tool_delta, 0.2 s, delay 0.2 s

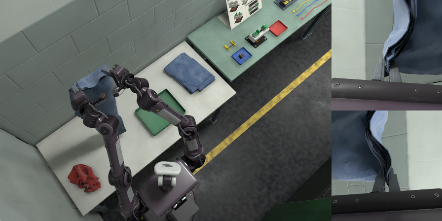R -272 1141 640, -81 29 51, -20 -95 23, 7. L -401 1141 548, -53 31 79, 19 95 -25, 8. Base. Camera 2206, 1 93 36, 100 -1 0

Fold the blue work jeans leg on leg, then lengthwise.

R500501498500500500498 L501499498501500500498 B559499499
